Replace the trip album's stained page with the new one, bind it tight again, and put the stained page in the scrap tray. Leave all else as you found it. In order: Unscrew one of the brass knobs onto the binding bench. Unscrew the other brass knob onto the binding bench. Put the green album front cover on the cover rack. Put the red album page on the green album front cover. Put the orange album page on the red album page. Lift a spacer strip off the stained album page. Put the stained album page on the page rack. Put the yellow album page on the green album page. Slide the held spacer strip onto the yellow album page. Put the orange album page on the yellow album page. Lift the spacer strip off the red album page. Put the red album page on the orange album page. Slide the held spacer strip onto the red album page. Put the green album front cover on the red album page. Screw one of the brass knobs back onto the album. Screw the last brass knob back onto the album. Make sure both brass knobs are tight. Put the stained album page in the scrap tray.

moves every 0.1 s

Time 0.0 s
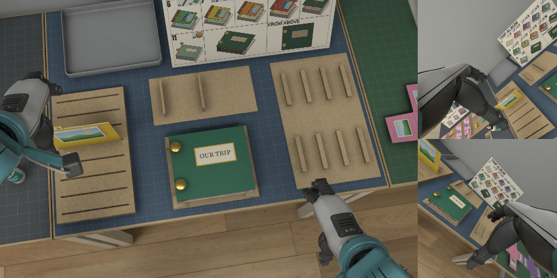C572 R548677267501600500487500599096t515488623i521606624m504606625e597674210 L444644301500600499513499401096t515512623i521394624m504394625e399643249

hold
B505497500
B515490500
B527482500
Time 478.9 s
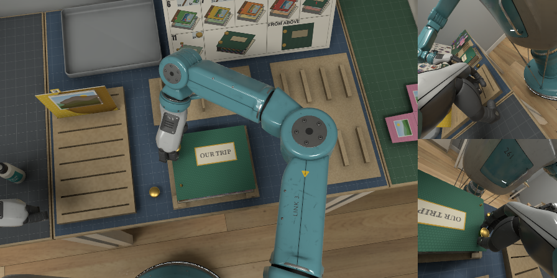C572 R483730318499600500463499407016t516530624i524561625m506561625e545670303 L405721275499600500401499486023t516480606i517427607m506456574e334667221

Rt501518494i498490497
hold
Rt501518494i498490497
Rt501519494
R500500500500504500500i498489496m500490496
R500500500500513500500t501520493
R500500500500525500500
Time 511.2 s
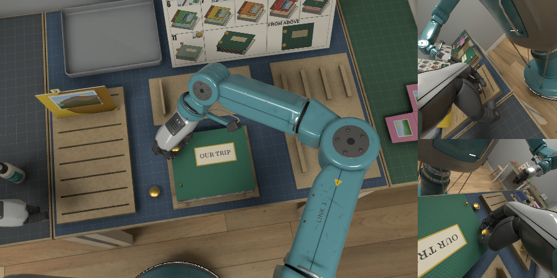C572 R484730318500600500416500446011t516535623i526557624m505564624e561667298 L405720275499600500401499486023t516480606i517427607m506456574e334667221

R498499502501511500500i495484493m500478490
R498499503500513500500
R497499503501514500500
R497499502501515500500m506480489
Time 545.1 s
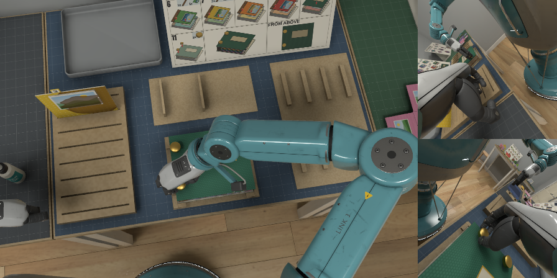C572 R486729296500600501403500476014t514532624i524562626m505560625e573656289 L405721275499600500401499486023t516480606i517427607m506456574e334667221

R501501498500530500500
R500501497500529500500e507497494
R500501497499530500500e511518496 Le500499500
R500501499499531500500e512530497
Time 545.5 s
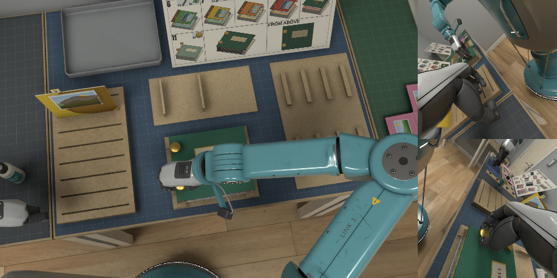C572 R486729295500600501402500519014t513532624i524561626m505560625e577655286 L405721275499600500401499486023t516480606i517427607m506456574e334668221

R500501499500529500500t507526491
R499501499501525500500
R499501500500516500500
hold
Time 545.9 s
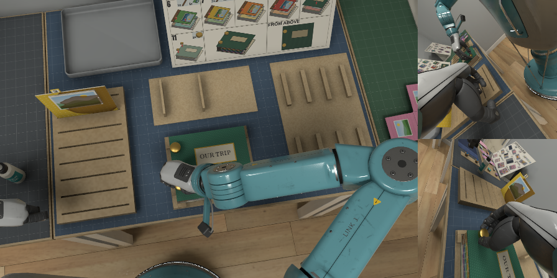C572 R486729295499600501414499552014t513531624i524561626m505560625e578662286 L405721275499600500401499486023t516480606i517427607m506456574e334667221

hold
Rt508526490
hold
Rt505516495i498491497m500494498
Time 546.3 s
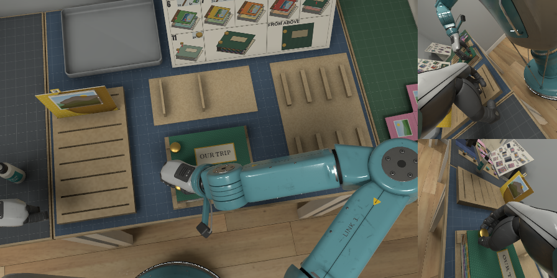C572 R486729295499600501415499553014t514531624i524561626m505560625e578662286 L405720275499600500401499486023t516480606i517427607m506456574e334667221

Rt500503500i500498500m500499500
R500501499500497499500t499499500i500501500m500501500
R500502499500488499500t500499500i500501500m500502500
R500502499500479499500t500499500i500502500m500502500
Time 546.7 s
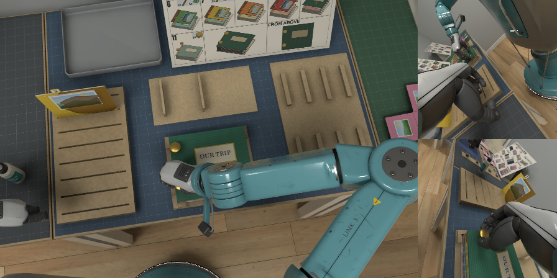C572 R486729295500600501411500546019t513529625i524563626m505562625e578661286 L405721275499600500401499486023t516480606i517427607m506456574e334667221

R501501500500472500500t500498500i500502500m500502500e498482498
R501500500500469500500t501493499i500508499m500508499 Le500502500
R500499501500469500500t501489499i500512499m501515499
R500500501500468500500t502491500m501515500e496511505
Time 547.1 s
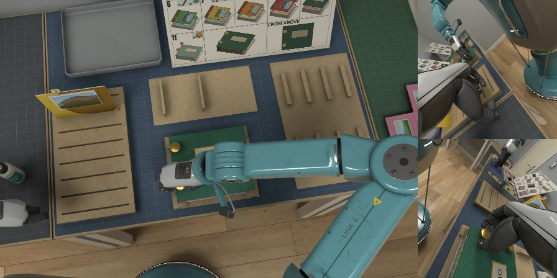C572 R486729295500600501400500505032t514523624i524570625m505570624e576655286 L405721275499600500401499486023t516480606i517427607m506456574e334667221

R500499501500467500500m501507501 Le500500500
R501500499500463500500m501500501
R499500500500458500500
R499499500500455500500m500498500
